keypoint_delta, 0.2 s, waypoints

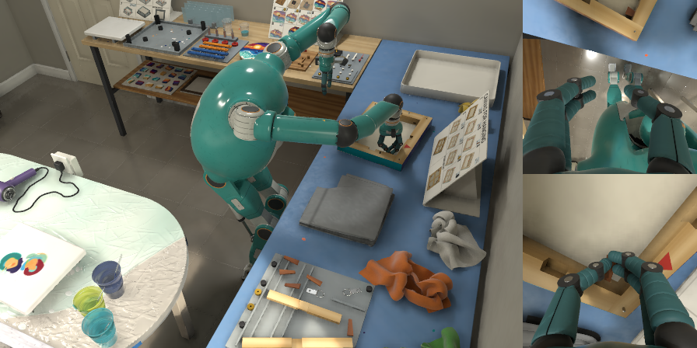R 447 1197 1442, 7 100 5, 100 -7 4, 0, tips 0 -5 145, 12 6 146, -12 11 147. L 196 975 1589, 1 100 1, -24 1 -97, 40, tips 0 29 146, 12 -28 147, -12 -28 147. Base. Camera 2027, -4 67 74, 100 7 0

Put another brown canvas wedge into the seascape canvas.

R501500501494500498502500498t500495500i500505500m500501498 L501500501498499494499500503t500500500i500500500m500500500 B500500500
